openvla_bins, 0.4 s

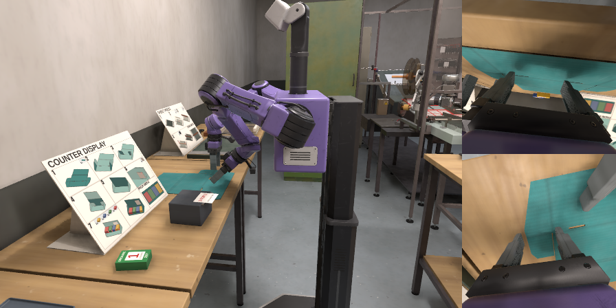R -75 56 1508, 1 98 21, -19 21 -96, 65. L -56 95 1370, -65 64 42, -33 26 -91, 94. Base. Camera 1374, -3 -96 -27

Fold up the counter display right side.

128 128 128 128 128 128 175 129 139 131 128 128 128 255 128 128 128
